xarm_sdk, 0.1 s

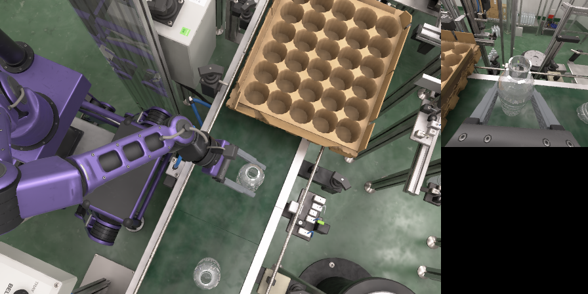R 607 85 116, 79 1 -61, 1 -100 0, 57. Camera 578 -57 1048, -8 19 -98, 92 40 0
arm.set_servo_cartesian([607.5, 85.1, 115.6, 179.5, -52.5, 1.0])
arm.set_gripper_position(602)

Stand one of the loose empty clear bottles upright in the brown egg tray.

arm.set_servo_cartesian([608.4, 85.5, 123.1, 179.6, -52.5, 1.0])
arm.set_gripper_position(546)
